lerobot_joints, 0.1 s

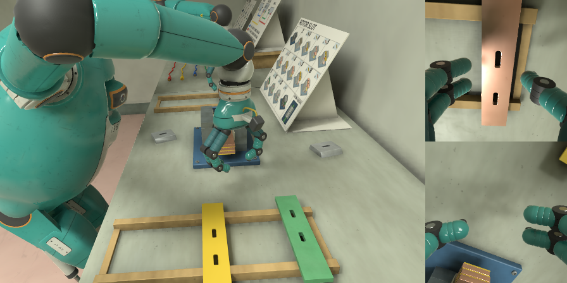R joints -38 124 58 111 -72 73 17, 427 -340 55, 0 0 -100, -92 -39 0, 48, tips 0 -34 130, 12 32 131, -12 32 131. L joints 109 74 -76 105 -81 87 50, 502 226 62, 0 0 -100, 99 -11 0, 49, tips 0 33 146, 12 -32 146, -12 -33 147. Torso joints 402. Base. Camera 305 -941 401, 11 90 -43, 99 -15 -5
{"right_j1.pos": -38.0, "right_j2.pos": 124.0, "right_j3.pos": 58.5, "right_j4.pos": 111.5, "right_j5.pos": -71.7, "right_j6.pos": 73.0, "right_j7.pos": 17.0, "right_grip.pos": 38, "right_thumb_x.pos": 0.0, "right_thumb_y.pos": -33.5, "right_thumb_z.pos": 129.7, "right_index_x.pos": 11.5, "right_index_y.pos": 32.0, "right_index_z.pos": 130.9, "right_middle_x.pos": -11.5, "right_middle_y.pos": 31.7, "right_middle_z.pos": 130.7, "left_j1.pos": 108.6, "left_j2.pos": 73.6, "left_j3.pos": -76.4, "left_j4.pos": 105.3, "left_j5.pos": -81.1, "left_j6.pos": 87.2, "left_j7.pos": 49.9, "left_grip.pos": 39, "left_thumb_x.pos": 0.0, "left_thumb_y.pos": 33.5, "left_thumb_z.pos": 145.6, "left_index_x.pos": 11.5, "left_index_y.pos": -32.1, "left_index_z.pos": 146.5, "left_middle_x.pos": -11.5, "left_middle_y.pos": -32.6, "left_middle_z.pos": 146.9, "t1.pos": 402.0, "forward.pos": 0.0, "left.pos": 0.0, "turn_left.pos": 0.0}

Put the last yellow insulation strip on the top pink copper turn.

{"right_j1.pos": -37.8, "right_j2.pos": 122.5, "right_j3.pos": 58.0, "right_j4.pos": 111.8, "right_j5.pos": -72.2, "right_j6.pos": 73.4, "right_j7.pos": 7.5, "right_grip.pos": 39, "right_thumb_x.pos": 0.0, "right_thumb_y.pos": -33.8, "right_thumb_z.pos": 129.7, "right_index_x.pos": 11.5, "right_index_y.pos": 32.7, "right_index_z.pos": 130.9, "right_middle_x.pos": -11.5, "right_middle_y.pos": 31.5, "right_middle_z.pos": 130.7, "left_j1.pos": 108.6, "left_j2.pos": 73.6, "left_j3.pos": -76.4, "left_j4.pos": 105.3, "left_j5.pos": -81.1, "left_j6.pos": 87.2, "left_j7.pos": 49.9, "left_grip.pos": 39, "left_thumb_x.pos": 0.0, "left_thumb_y.pos": 33.7, "left_thumb_z.pos": 145.7, "left_index_x.pos": 11.5, "left_index_y.pos": -31.9, "left_index_z.pos": 146.5, "left_middle_x.pos": -11.5, "left_middle_y.pos": -32.9, "left_middle_z.pos": 147.0, "t1.pos": 402.0, "forward.pos": 0.2, "left.pos": 0.1, "turn_left.pos": 0.0}
